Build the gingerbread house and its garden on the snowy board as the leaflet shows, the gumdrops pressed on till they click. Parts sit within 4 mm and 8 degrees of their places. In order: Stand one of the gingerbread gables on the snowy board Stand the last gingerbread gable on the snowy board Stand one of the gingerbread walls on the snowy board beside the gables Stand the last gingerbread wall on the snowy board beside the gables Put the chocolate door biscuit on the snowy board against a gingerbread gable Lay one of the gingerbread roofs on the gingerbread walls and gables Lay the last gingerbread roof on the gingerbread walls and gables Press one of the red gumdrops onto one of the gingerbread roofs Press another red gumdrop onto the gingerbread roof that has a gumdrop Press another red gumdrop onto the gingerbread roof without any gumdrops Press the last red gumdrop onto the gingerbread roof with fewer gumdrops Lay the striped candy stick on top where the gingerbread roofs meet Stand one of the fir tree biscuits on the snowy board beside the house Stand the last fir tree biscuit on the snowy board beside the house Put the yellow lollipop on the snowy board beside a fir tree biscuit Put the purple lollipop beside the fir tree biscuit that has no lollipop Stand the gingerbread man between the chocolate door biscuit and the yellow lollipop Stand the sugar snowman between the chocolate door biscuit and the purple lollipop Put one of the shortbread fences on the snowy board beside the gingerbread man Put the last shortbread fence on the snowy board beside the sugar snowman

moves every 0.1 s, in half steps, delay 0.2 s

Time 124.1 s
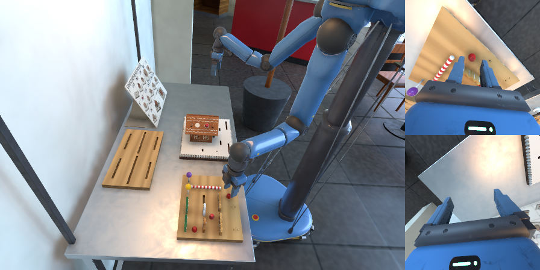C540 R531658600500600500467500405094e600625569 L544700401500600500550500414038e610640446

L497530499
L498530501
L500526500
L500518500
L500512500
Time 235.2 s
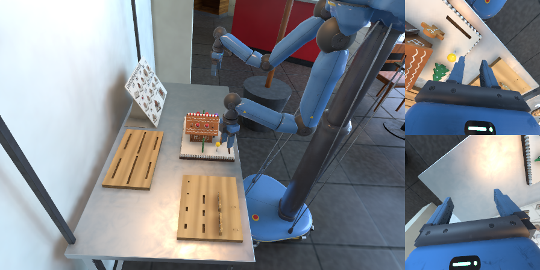C540 R531658600500600500467500405094e600625570 L542685456504600495553494415037e618640446

L486506395500466500500
L488506394499468498500
L488506391497468499500
L491506392497468499500
L494506393496468497500
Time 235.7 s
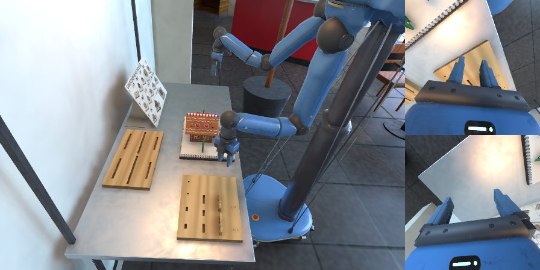C540 R531658600500600500467500405094e600625570 L538686427506600498577495437037e612640448

L493506391496470497500
L491508392497468499500
L492508394498466501500
L492508394497466504500
L491510396498464505500
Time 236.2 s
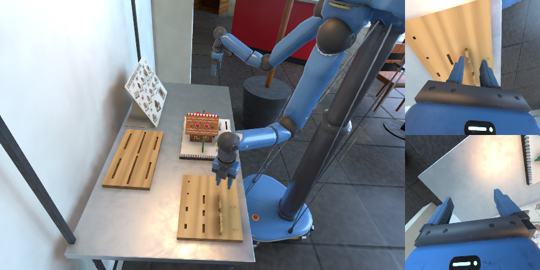C540 R531658600500600500467500405094e600625570 L536688397507600500593493463037e600639441

L491514405499464507500
L492516416497468508500
L495522435497476506500
L497526454498484505500
L497524477497490504500
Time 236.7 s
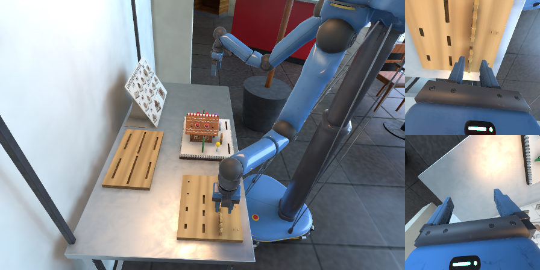C540 R531658600500600500467500405094e600625570 L533692372502600501600498494037e590636428

L499518494
L500512500
hold
hold
hold
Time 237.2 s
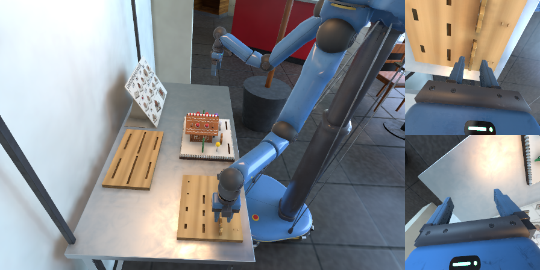C540 R531658600500600500467500405094e600625569 L533698367500600500600500500037e589634424

L498506501
L498512501501502502500
L498522501
L500530500
L500530500
L500526500
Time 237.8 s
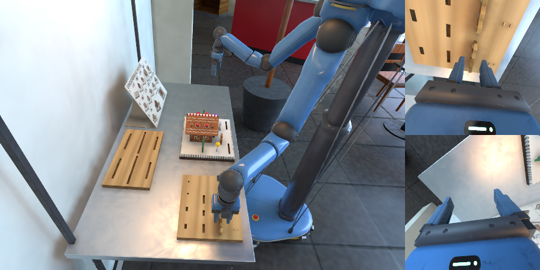C540 R531658600500600500467500405094e600625569 L533701368499600500600501500037e589634424

L500518500
L500512500
hold
hold
L500500500500500500463
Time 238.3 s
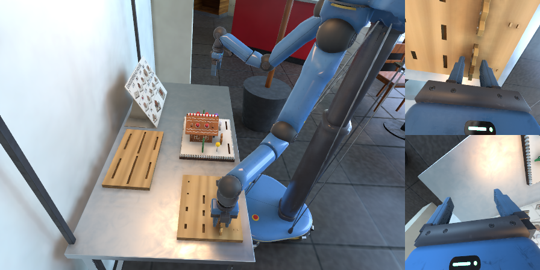C540 R531658600500600500467500405094e600625569 L533707368499600500600501499037e588634424

hold
hold
hold
hold
hold
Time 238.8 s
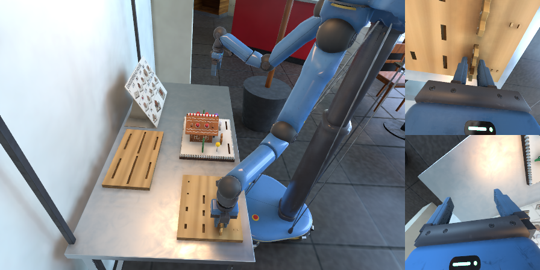C540 R531658600500600500467500405094e600625570 L533708368499600500600501499018e588634424

L503500501
L500494500
L500484500
L500472500
L501464502
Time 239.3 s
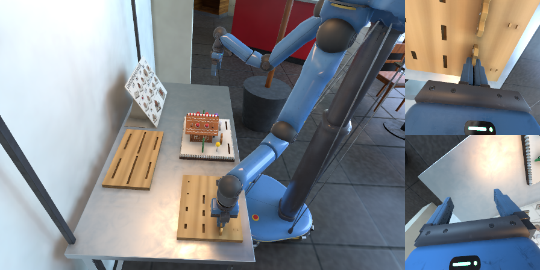C540 R531658600500600500467500405094e600625570 L533706368499600500600501499007e588634424

L502454508
L503444519499498498500
L506440542497496499500
L508444563497494499500
L513458581497494499500
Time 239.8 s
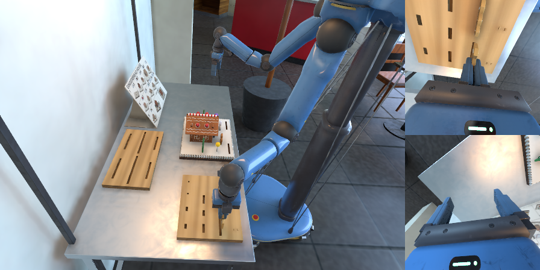C540 R531658600500600500467500405094e600625569 L533694371500600499600500501007e590635426

L515472594498496501500
L516484600
L517494602501498502500
L516500600
L516502600
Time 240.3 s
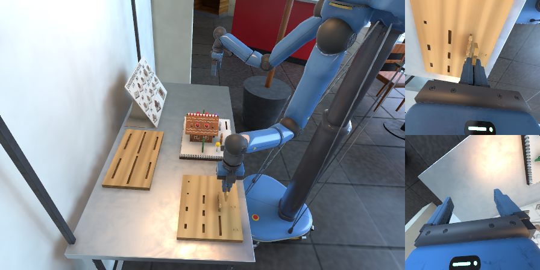C540 R531658600500600500467500405094e600625569 L537685395499600496600501504007e601639440

L517504602504500498500
L516506604
L515506603504502498500
L515508603504504498500
L515508603505504497500
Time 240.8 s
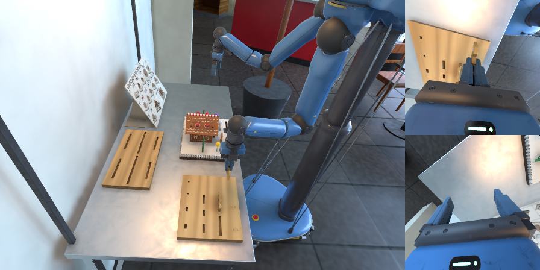C540 R531658600500600500467500405094e600625569 L542685423499600497600501505007e616640449

L517508602505504497500
L515510603504504498500
L514512601
L514514601502502499500
L512518597503502501500
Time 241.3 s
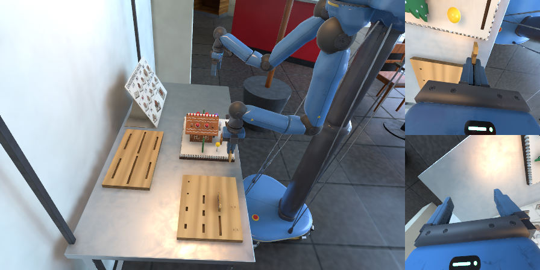C540 R531658600500600500467500405094e600625569 L546688451501600499600499501007e624639447

L510522585
L510526567504502503500
L505530540
L503530519
L501524506
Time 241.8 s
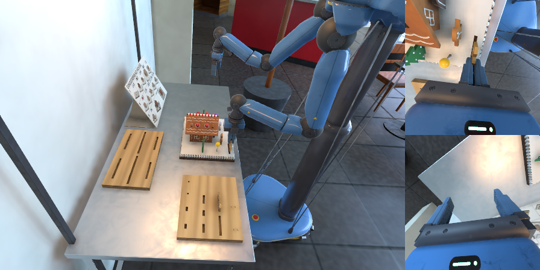C540 R531658600500600500467500405094e600625569 L549693473500600500600500499007e623639443

L499518503
L500510500
L500502500
hold
hold
